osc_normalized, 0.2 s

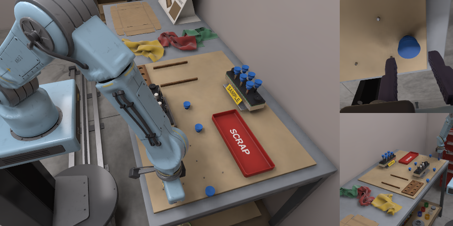R 438 -327 57, 0 0 -100, 0 -100 0, 40. Base. Camera 368 -617 683, 18 66 -73, 96 -27 -2

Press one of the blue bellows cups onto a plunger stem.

[0.041, -0.005, -0.068, 0.000, 0.000, 0.000, -0.08, 0.000, 0.000, 0.000]
